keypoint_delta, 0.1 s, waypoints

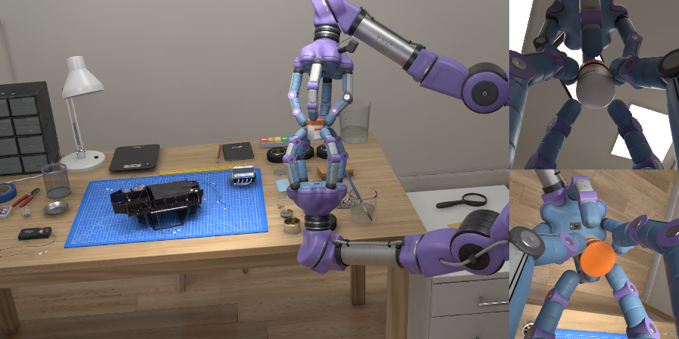R 108 553 1467, -18 80 -57, -95 0 30, 35, tips 0 -25 180, 38 0 179, 1 30 183, -38 0 179. L 101 590 1448, 3 -94 34, -48 28 83, 49, tips 0 35 178, 34 0 179, 0 -34 179, -35 0 179. Camera 1010, -3 42 91, 100 6 0

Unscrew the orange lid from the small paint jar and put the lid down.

R500500500486499504514499495t500502499i501500501m500497499r501500500 L499500500506496492496502509t500495500i494500500m500506500r505500500
